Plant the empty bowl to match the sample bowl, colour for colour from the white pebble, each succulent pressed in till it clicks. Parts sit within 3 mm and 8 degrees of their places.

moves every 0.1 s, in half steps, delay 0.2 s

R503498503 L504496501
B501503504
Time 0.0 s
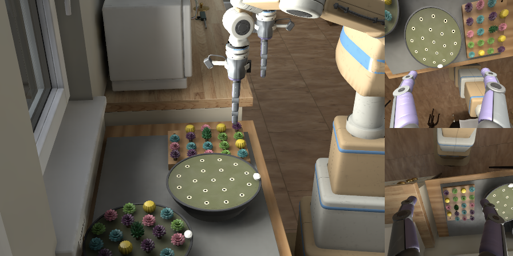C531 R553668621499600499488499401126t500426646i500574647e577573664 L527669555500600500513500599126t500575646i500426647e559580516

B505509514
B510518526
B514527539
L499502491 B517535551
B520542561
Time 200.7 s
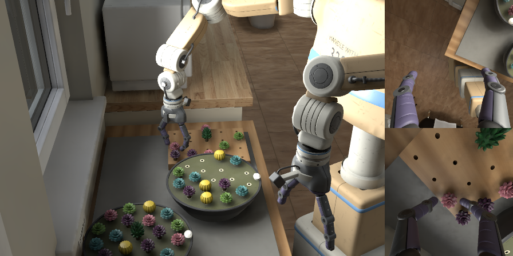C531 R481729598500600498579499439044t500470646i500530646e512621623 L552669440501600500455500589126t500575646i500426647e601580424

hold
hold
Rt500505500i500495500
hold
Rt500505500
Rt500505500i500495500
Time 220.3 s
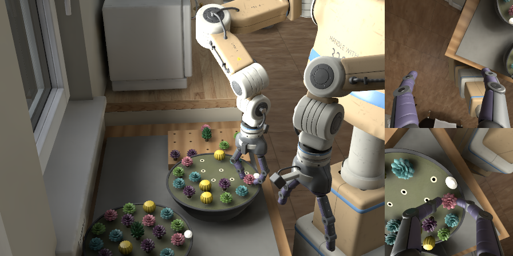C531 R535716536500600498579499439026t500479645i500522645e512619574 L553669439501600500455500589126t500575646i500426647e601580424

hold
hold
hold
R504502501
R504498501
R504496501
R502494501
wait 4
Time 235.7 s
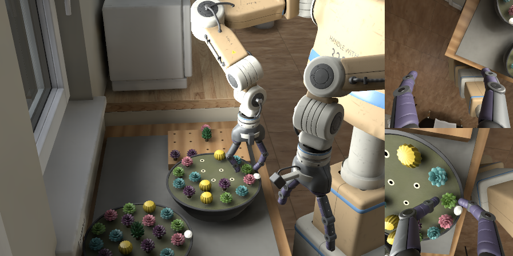C531 R534716548502600499599498513041t500471646i500528646e509618584 L552669439501600500455500589126t500575646i500426647e601580424

hold
R503488503
R503478503
R502470501
R501464503
R498460506500504500500
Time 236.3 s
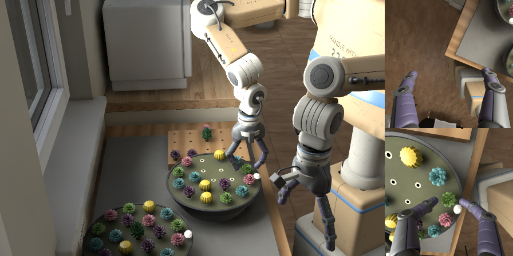C531 R534713548502600499599499513042t500470646i500529646e509615584 L552669439501600500455500589126t500575646i500426647e601580424

R491460510500510500500
R472472521500514500500e493470534
R458486533500520500500
R450494538500524500500
R449496540500528500500
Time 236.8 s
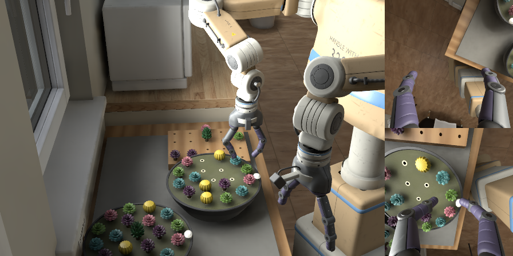C531 R529705551501600499600499505042t500470646i500529646e507608592 L552669439501600500455500589126t500575646i500426647e601580424

R450498538500530500500
R450498538500532500500
R448498538500534500500
R448498538501534503500
R448498538501536503500
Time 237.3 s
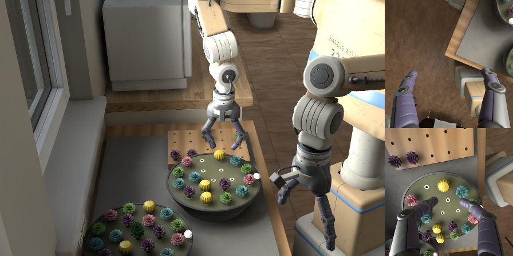C531 R515705562502600498597498476042t500470646i500529646e508608608 L552669439501600500455500589126t500575646i500426647e601580424

R448498538500536500500
R448496538500536500500
R450496538499536502500e506494521
R448496536499534502500e505496516 Le495502503
R448500536501532503500e503502511
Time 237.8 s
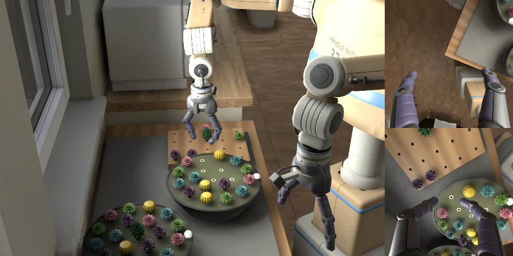C531 R500705573501600498583498445042t500470646i500529646e510607618 L552669439501600500455500589126t500575646i500426647e601580424

R450500537501532503500
R450498537499530502500
R458516533500526500500
R467532525500520500500
R481542515501516503500
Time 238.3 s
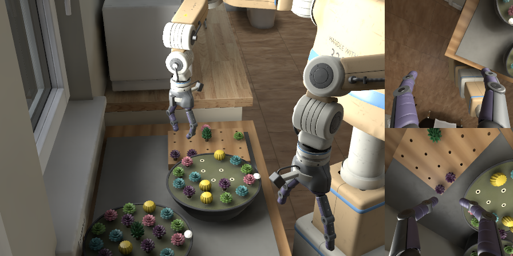C531 R485706583500600497563498422042t500470646i500529646e511609621 L552669439501600500455500589126t500575646i500426647e601580424

R494546504501512503500
R502542501
R504536501
R504528499
R504524499
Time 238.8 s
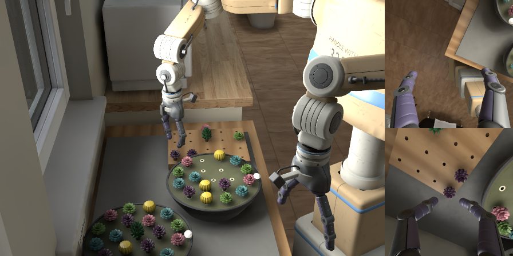C531 R481718586500600498554499416042t500470646i500529646e510616618 L552669439501600500455500589126t500575646i500426647e601580424

R502516501
R503510499
R503504499
hold
hold
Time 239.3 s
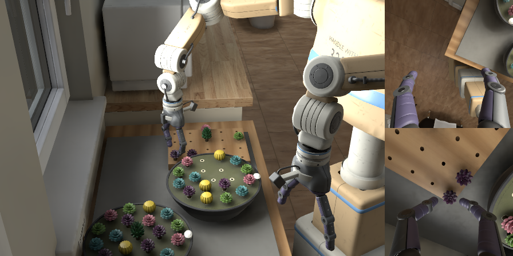C531 R481724586499600498554499416042t500470646i500529646e510619617 L552669439501600500455500589126t500575646i500426647e601580424

hold
hold
R504496499
hold
hold
R503496499
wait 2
R503500499
R503506499
R503508499
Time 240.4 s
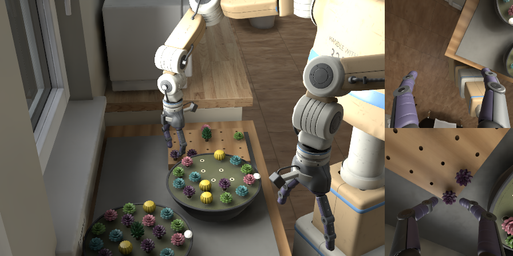C531 R482724586499600498554499416042t500470646i500529646e510620616 L552669439501600500455500589126t500575646i500426647e601580424

R503510499
R502510501
R504506501
R504502499
hold
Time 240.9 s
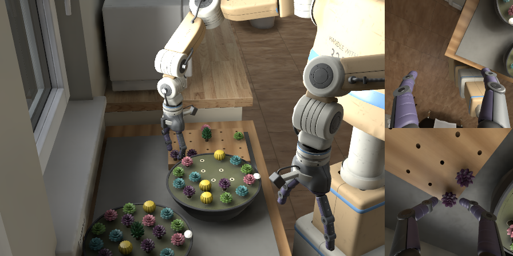C531 R481728586499600498554499416042t500470646i500529646e510622615 L552669439501600500455500589126t500575646i500426647e601580424

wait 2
Rt500504500i500496500
hold
Rt500504500i500496500
Rt500504500i500496500
Rt500504500i500496500
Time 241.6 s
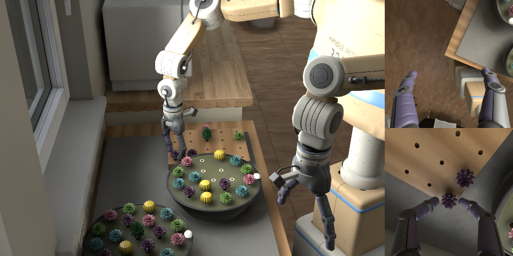C531 R482728585499600498554499416036t500473646i500526646e510622615 L552669439501600500455500589126t500575646i500426647e601580424

Rt500504500i500496500
Rt500504499i500493498
Rt500514495i500479492
Rt500523490i500467484
Rt500524489i500465483
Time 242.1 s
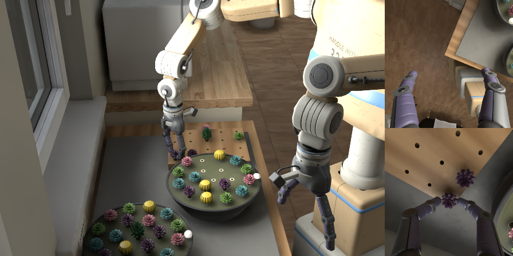C531 R482728585499600498554499416029t500477646i500523646e510622615 L552669439501600500455500589126t500575646i500426647e601580424

Rt500525489i500464483
Rt500519493i500472489
Rt500512497i500481494
Rt500510497i500483495
hold
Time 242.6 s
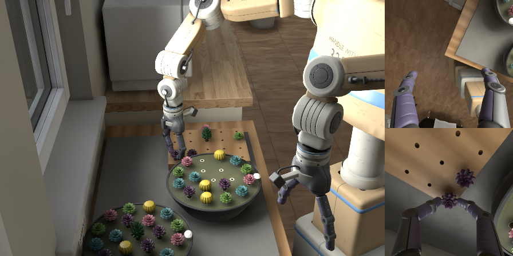C531 R482728585499600498554499416028t500478645i500522646e510622615 L552669439501600500455500589126t500575646i500426647e601580424

hold
R502484501
R502470501
R504456499e498472506
R504444499e498464508
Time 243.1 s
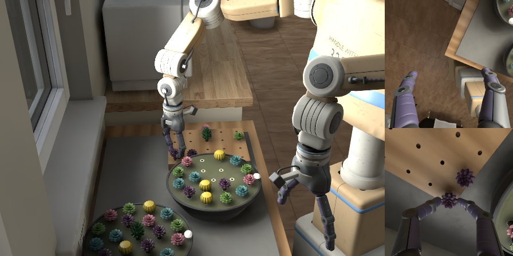C531 R481725586499600498554499416028t500477646i500523646e510620616 L552669439501600500455500589126t500575646i500426647e601580424

R507430498500502500500
R511418493500506500500t500513496i500481494
R522412478500508500500t500515495i500477492
R537420464501508498500t500518493i500474489
R551442447501510498500t500520492i500471487
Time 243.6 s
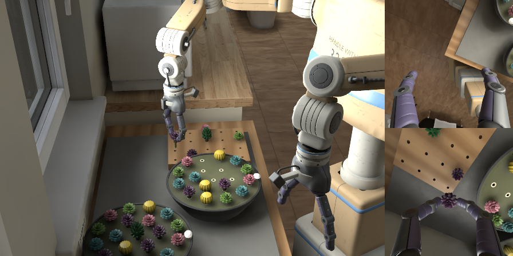C531 R484706583498600497551499414028t500478646i500522646e511609622 L552669440501600500455500589126t500575646i500426647e601580424

R564468432501510498500t500523491i500468485
R569486430501510498500t500525489i500465482e487494450
R571494428501512498500e486496441
R571496428500512500500
R573498429500512500500e489498429
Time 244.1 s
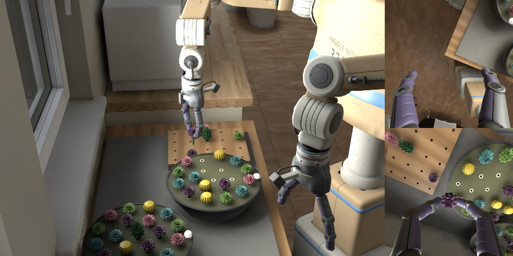C531 R500698566498600498542499409027t500478645i500522646e508605612 L552669439501600500455500589126t500575646i500426647e601580424

R573498429498512499500e496492421
R571498430499510497500e499496418
R566500437501508498500e502506423
R556504444500506500500e505510432
R541520465498506499500t500518493i500472488e507522454
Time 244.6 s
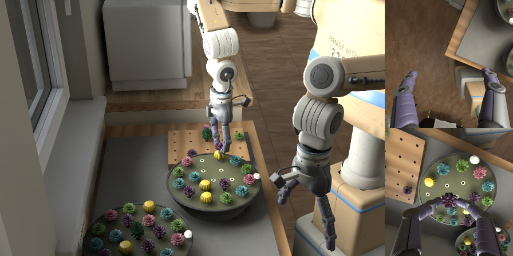C531 R521699545498600499532499405027t500479645i500522646e507605591 L552669439501600500455500589126t500575646i500426647e601580424

R520530483t500512496i500481494
R508530494t500510497i500484495
R502522501t500513496i500480493
R499510502t500512496i500481494
Rt500511496i500483494
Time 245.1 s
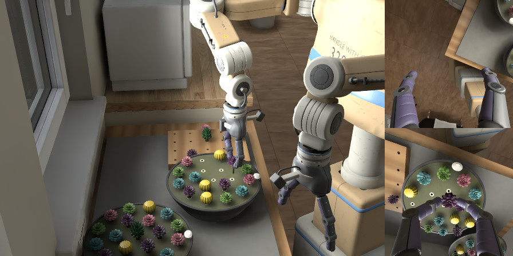C531 R524705541499600498530499405028t500478646i500522646e508611584 L552669439501600500455500589126t500575646i500426647e601580424

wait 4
R501498503
hold
hold
hold
R501500503
R503502503
R503506503
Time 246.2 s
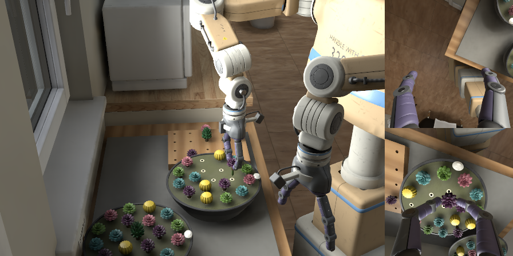C531 R524706542499600498530498405028t500478646i500522646e508611585 L552669439501600500455500589126t500575646i500426647e601580424

R501510503
R501512503
R502512501
R504512501
R504510501
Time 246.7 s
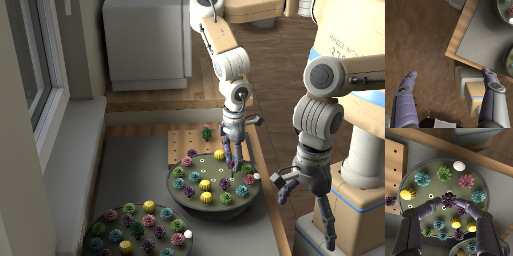C531 R524709542499600498530498405028t500478646i500522646e509614584 L552669439501600500455500589126t500575646i500426647e601580424

hold
hold
hold
R499502502
R499508502
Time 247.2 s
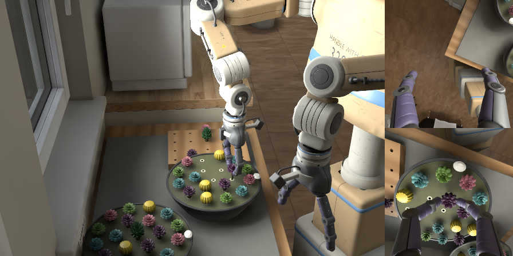C531 R524711542499600498530498405028t500478646i500522646e509615584 L552669439501600500455500589126t500575646i500426647e601580424

R501510503
R501510503
R501510503
R501508503
R501506503
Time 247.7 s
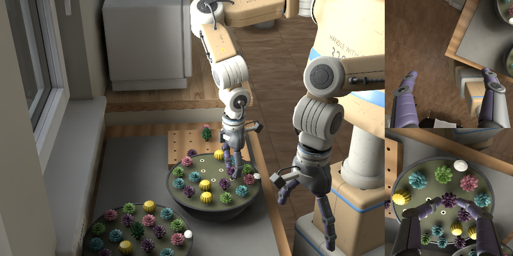C531 R524714542499600498530498405028t500478646i500522646e509617584 L552669439501600500455500589126t500575646i500426647e601580424

R501506503t500512496i500481494
R503506503t500514495i500477491
R503506503t500517494i500474490
Rt500519492i500470487
Rt500522491i500467485
Rt500524490i500464483
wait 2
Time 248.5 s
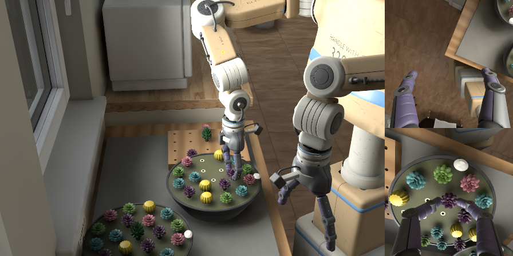C531 R524715542498600498530498405027t500479645i500522646e509618584 L552669439501600500455500589126t500575646i500426647e601580424

R503502503
R503498503
R503496503
R505494504
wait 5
Rt500512496i500480493
Rt500499500i500499500
Rt500498500i500502500
R503496503t500496500i500504500
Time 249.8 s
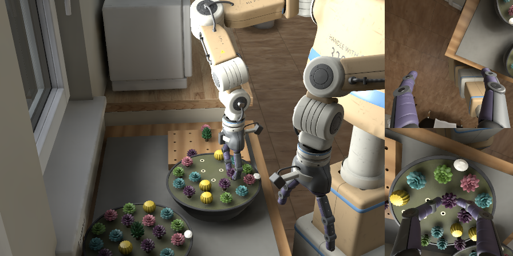C531 R524715542498600498530498405029t500478646i500523646e509618584 L552669439501600500455500589126t500575646i500426647e601580424

Rt500494500i500505500
Rt500494500i500505500
Ri500503500
Ri500501500
hold
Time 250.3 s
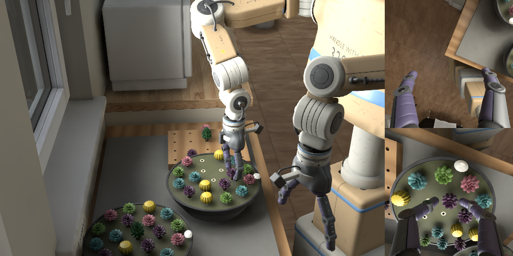C531 R524715542499600498530498405043t500470646i500530646e509617584 L552669439501600500455500589126t500575646i500426647e601580424

hold
R502482501
R501466503
R501454511500498500500
R498452525502494501500e494462519
R492466550500490500500e492468546
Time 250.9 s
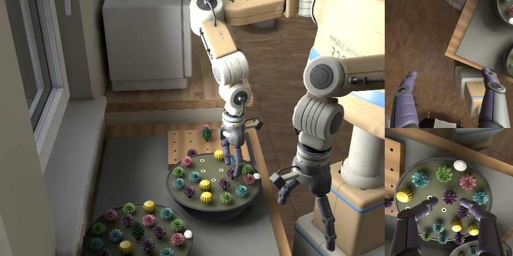C531 R524709543498600498531498405043t500470646i500530646e508614586 L552669439501600500455500589126t500575646i500426647e601580424

R486486575501486498500
R483496591501480498500
R483500593500476500500
R484500596502472501500
R486498596502472501500
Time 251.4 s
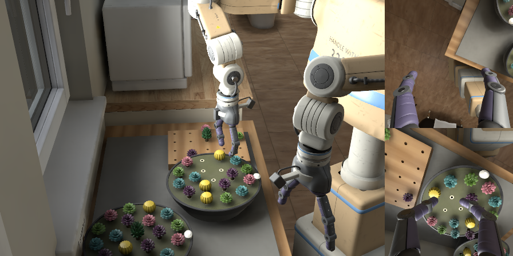C531 R519705563499600497546498411043t500470646i500530646e507609606 L552669439501600500455500589126t500575646i500426647e601580424

R484498594500472500500
R483498593502468501500e532492590
R483496593502468501500
R483496593502468501500
R484498596502468501500
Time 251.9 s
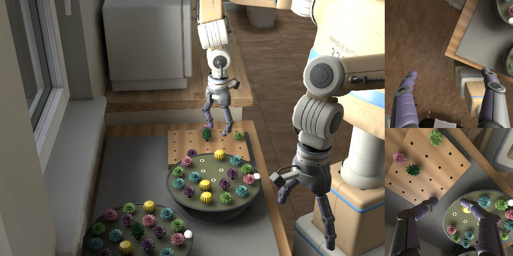C531 R514705589500600497569498428043t500470646i500530646e516608634 L552669439501600500455500589126t500575646i500426647e601580424

R484498594500470500500
R484498594502472501500
R485500592502472501500
R486514584502474501500
R487530573502478501500
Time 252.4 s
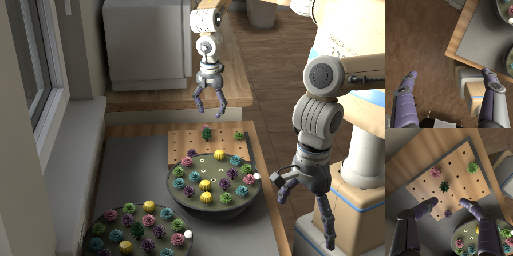C531 R508705615501600497586498450043t500470646i500530646e533610655 L552669440501600500455500589126t500575646i500426647e601580424

R493548546502484501500
R499564523502488501500
R503558505
R503548499e484520484
R503534497
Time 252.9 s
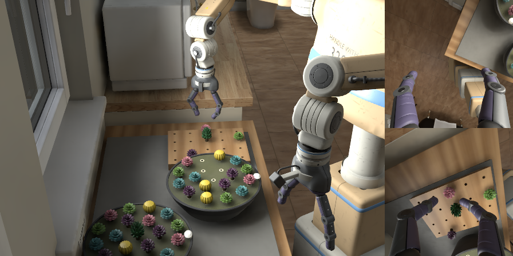C531 R506721626502600499592498462043t500470646i500530646e534613655 L552669439501600500455500589126t500575646i500426647e601580424

R505520497
R503508499499500502500
R503500499
hold
hold
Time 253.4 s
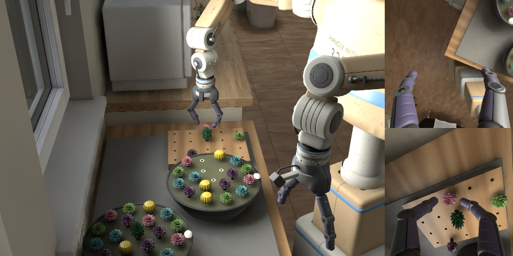C531 R506725626501600498592498462043t500470646i500530646e532616653 L552669439501600500455500589126t500575646i500426647e601580424

hold
hold
R503496497
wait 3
R503502499
R503506497
R503508497
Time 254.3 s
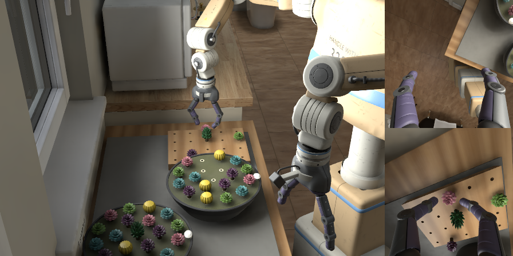C531 R506726626501600498592499462043t500470646i500530646e532616653 L552669440501600500455500589126t500575646i500426647e601580424

R501510498
R503510499
R504506499
R503502499
hold
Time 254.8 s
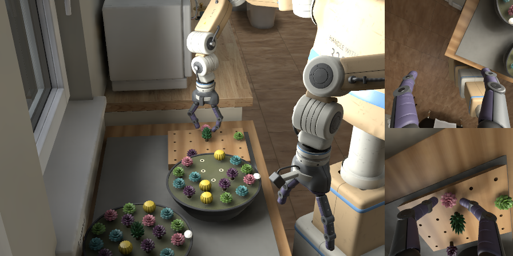C531 R506729625501600498592498462043t500470646i500530646e530617651 L552669439501600500455500589126t500575646i500426647e601580424

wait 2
Rt500504500i500495500
hold
Ri500495500
Rt500504500i500495500
Ri500495500
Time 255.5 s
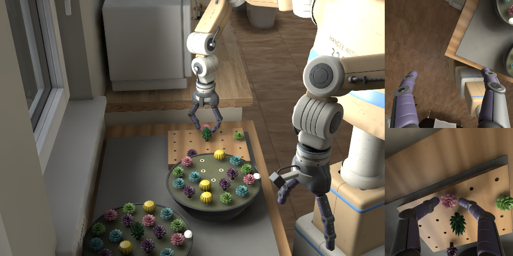C531 R506729625501600498592498462035t500474645i500525646e530617651 L552669439501600500455500589126t500575646i500426647e601580424

Rt500504500i500495500
Rt500503499i500493498
Rt500513496i500479492
Rt500522491i500467484
Rt500525489i500465482
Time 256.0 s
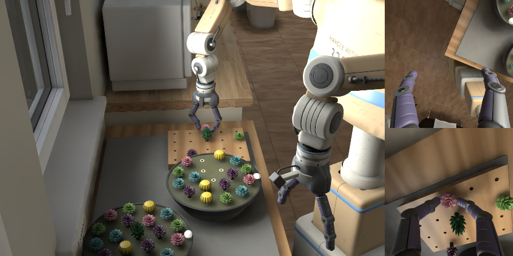C531 R506729625501600498592498462029t500476646i500521646e530617651 L552669439501600500455500589126t500575646i500426647e601580424

Rt500526489i500465482
hold
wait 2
R502486501
R502472501
R503458499
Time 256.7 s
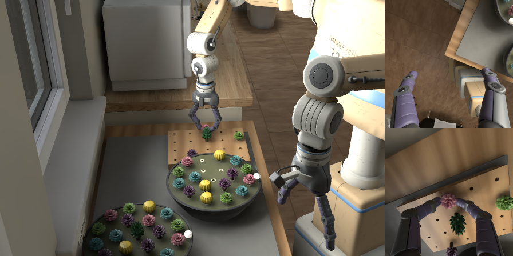C531 R506729625501600498592498462026t500477645i500521646e530617652 L552669439501600500455500589126t500575646i500426647e601580424

R503450499
R503438497
R502428492500498500500
R504418480500496500500
R507418465501496498500
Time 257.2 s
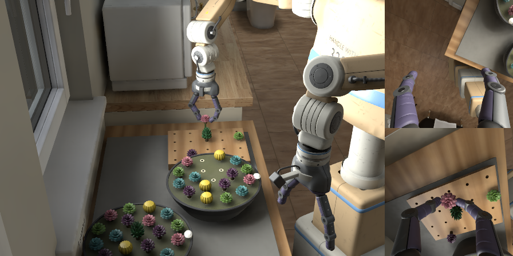C531 R506716625500600498592499462026t500477645i500521646e536613657 L552669440501600500455500589126t500575646i500426647e601580424

R510434442501496498500
R514458425501494498500
R514476412501494498500
R515490408501494498500
R516496404500494500500
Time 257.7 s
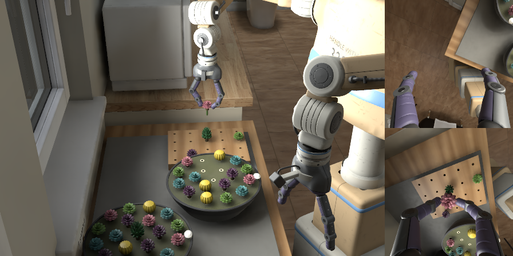C531 R508699608501600498594499467026t500477645i500521646e530610652 L552669439501600500455500589126t500575646i500426647e601580424

R516496406500494500500e439494422
R517496409498492499500e442482412 Le497500501
R516496406498492499500e450482406
R515496408500494500500
R515496408500494500500
